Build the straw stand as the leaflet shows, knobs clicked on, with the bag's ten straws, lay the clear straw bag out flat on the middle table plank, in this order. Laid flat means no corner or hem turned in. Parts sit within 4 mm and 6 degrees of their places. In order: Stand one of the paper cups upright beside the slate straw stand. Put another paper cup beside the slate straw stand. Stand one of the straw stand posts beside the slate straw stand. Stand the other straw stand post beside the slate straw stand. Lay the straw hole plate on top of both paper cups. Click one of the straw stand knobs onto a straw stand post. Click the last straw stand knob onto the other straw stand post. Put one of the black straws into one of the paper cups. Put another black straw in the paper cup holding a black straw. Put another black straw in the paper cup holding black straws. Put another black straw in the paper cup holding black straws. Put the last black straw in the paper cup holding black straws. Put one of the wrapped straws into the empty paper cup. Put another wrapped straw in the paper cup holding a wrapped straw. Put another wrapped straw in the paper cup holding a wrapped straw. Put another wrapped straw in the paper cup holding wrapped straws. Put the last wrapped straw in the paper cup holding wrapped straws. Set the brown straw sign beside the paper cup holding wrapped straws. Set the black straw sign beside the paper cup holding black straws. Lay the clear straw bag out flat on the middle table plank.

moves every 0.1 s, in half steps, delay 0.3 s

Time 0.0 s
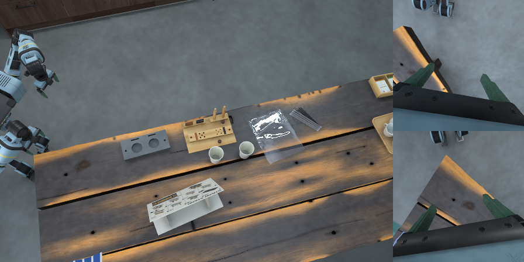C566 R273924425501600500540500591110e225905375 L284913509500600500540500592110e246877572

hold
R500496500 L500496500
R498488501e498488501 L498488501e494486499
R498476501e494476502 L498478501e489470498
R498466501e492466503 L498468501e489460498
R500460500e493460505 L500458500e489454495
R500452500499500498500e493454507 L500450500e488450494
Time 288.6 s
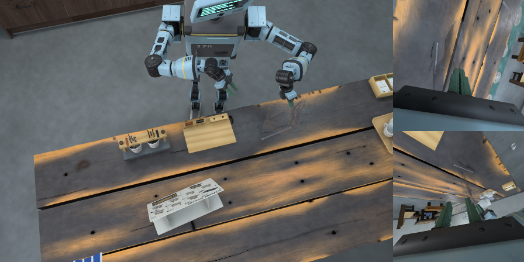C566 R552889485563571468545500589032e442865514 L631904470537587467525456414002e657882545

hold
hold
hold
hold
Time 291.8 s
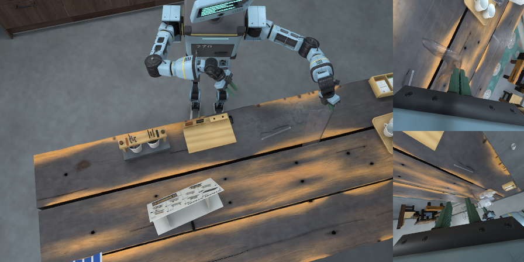C566 R552889485563571468545500589032e442865514 L689907465543587474542456421002e662881553

L523542550
L485548558500498500500
L467552563
L460554561
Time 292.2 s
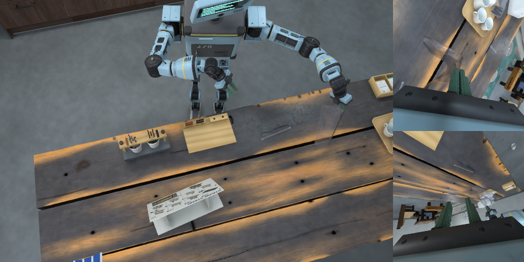C566 R552889485563571468545500589032e442865514 L710913470545586477549455425002e663881555

L460556558
L460558558500500500500
L459558556
L460560558
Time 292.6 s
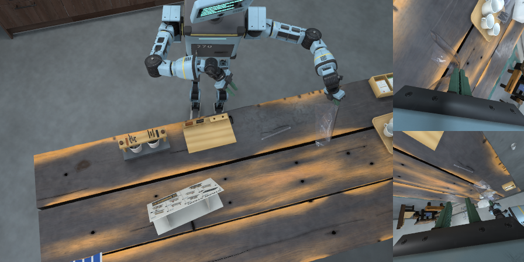C566 R552889485563571468545500590032e442865514 L704923482546586477549454426002e669882571

L462560557498500501500
L464560556
L464562553
L466564552499500498500
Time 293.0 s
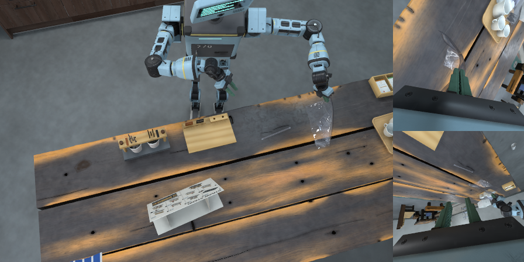C566 R552889485563571468545500590032e442865514 L696936495547585477549454426002e671878584

L466566552e500496520
L466566552e500500517
L466566549497500500500
L469564549
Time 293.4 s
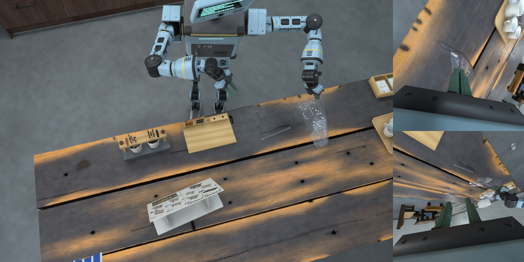C566 R552889485563571468545500590032e442865514 L689948505547585476549453426002e671874591

L471562545499500498500
L473556541499500498500
L475552537496500498500
L476548535
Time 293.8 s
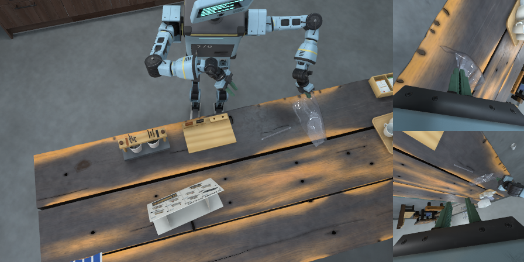C566 R552889485563571468545500590032e442865514 L681964517548584475548451427002e671874593

L479546532497500500500
L481544531499500498500
L481538526499500498500
L485532520
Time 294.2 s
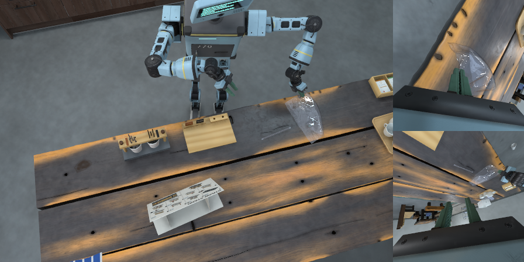C566 R552889485563571468545500589032e442865513 L676974525549583473547449428002e671876592

L490526517
L492522513500500500520
L496512508
hold
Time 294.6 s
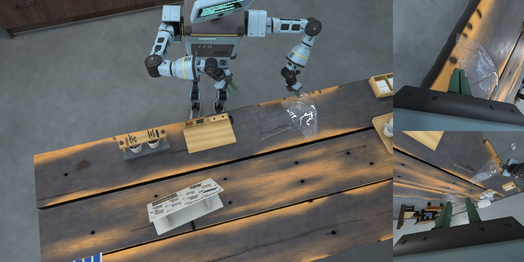C566 R552889485563571468545500589032e442865513 L672983531550582472547447429002e671879589

hold
hold
hold
hold
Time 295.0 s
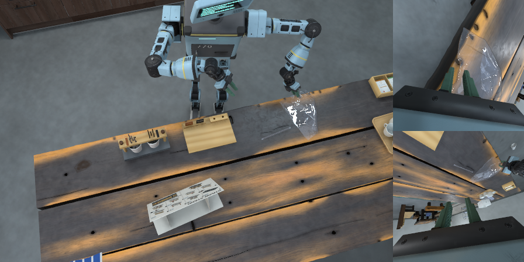C566 R552889485563571468545500589032e442865513 L671986533550582472547447429022e671880588

hold
L491496511501502502500
L483490524502502503500
L479478532505502507500
L478464531506504508500
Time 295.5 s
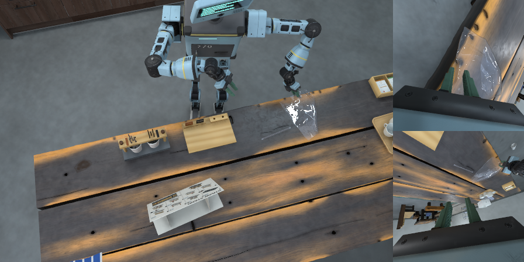C566 R552889485563571468545500589032e442865513 L671986533550582472547447429022e671880588

L484440522509506509500
L488420511511508512504e490440561
L486416490510508515500
L481430470510508515500
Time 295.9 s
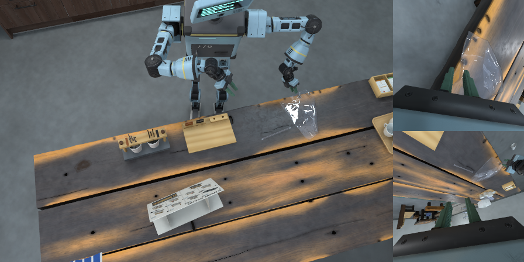C566 R552889485563571468545500590032e442865513 L666982539545585473548451427022e671875593

L475464441512508516500
L471494415512508516500
L469510402510508515500
L471514401509508513500
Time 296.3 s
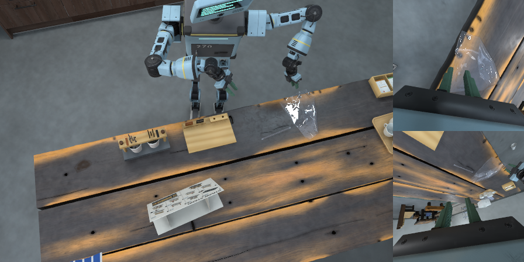C566 R552889485563571468545500590032e442865514 L664967539537590477547460421026e669864602

L470514403509508513500
L469514402509508513500
L469514402509508513500
L471514401509506513500
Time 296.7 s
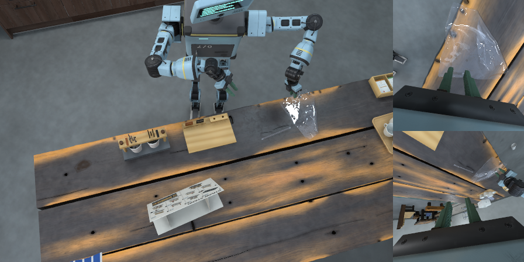C566 R552889485563571468545500589032e442865513 L657966518524596484546474415026e671875589

L472514402509506513500e470552411
L470514403509508513500
L470512406509508513500
L472514412511508512500
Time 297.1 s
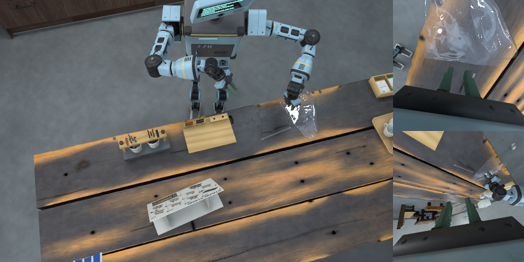C566 R552889485563571468545500589032e442865513 L650969497514599490543485411026e668889572

L478510427507506510500
L486506449503504505500
L492504469501502502500
L496502483501500502500
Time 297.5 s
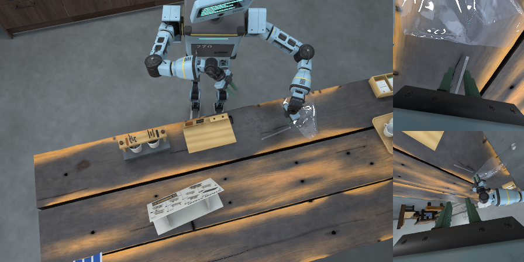C566 R552889485563571468545500589032e442865514 L644971477503600498538497408026e659899552

L500502493
L499500496
L500500497
hold
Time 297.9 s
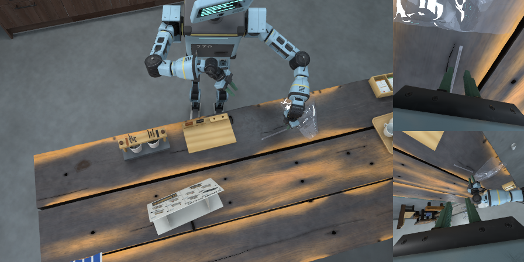C566 R552889485563571468545500589032e442865514 L641972469500600500537500407026e653901544

hold
hold
L509514506500500500495
L518528512
L531546519
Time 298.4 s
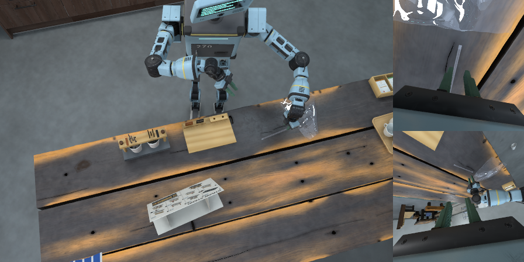C566 R552889485563571468545500590032e442865514 L641972468500600500537500407026e652902543

L540556521
L533552518
L520540510
L509532506
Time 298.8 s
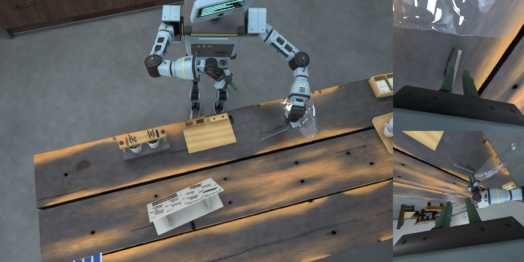C566 R552889485563571468545500589032e442865514 L644976470500600500537500407021e653903545

L502528503
L501522502
L501516502
L502508499
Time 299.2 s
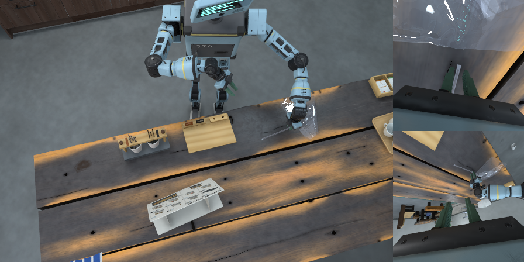C566 R552889485563571468545500589032e442865514 L650988473500600500537501407021e652907546

L499504498
hold
hold
L499502498
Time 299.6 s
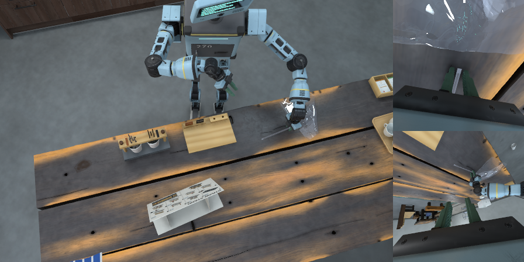C566 R552889485563571468545500589032e442865514 L650991474500600500537500407020e651908546

L500500497500500500487
hold
hold
hold
hold
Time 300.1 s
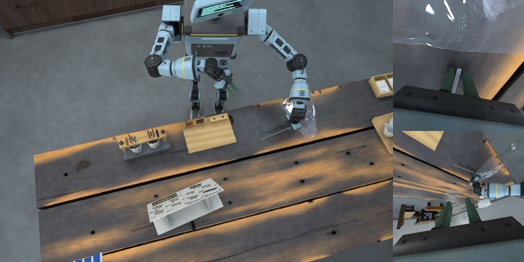C566 R552889485563571468545500589032e442865514 L651991473500600500537500407014e651908546

L500498500500500500497
hold
L500500500
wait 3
L500486500e508486501
L500472500
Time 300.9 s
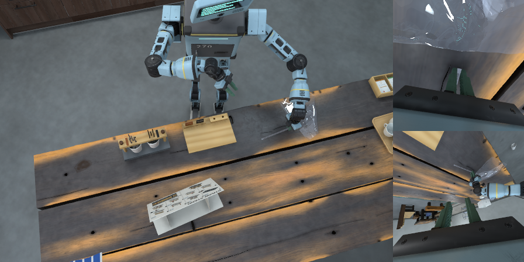C566 R552889485563571468545500589032e442865514 L650991473500600500537500407009e651908546

L500464500
L500466500
L500476500
L500486500
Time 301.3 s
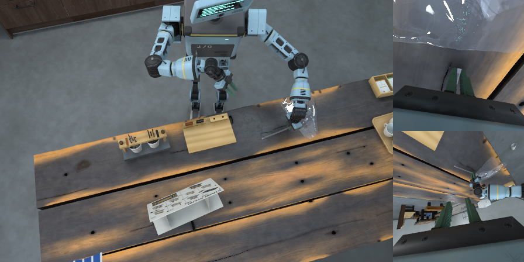C566 R552889485563571468545500589032e442865513 L650987473500600500537500407009e653906546

L500492500
hold
hold
hold
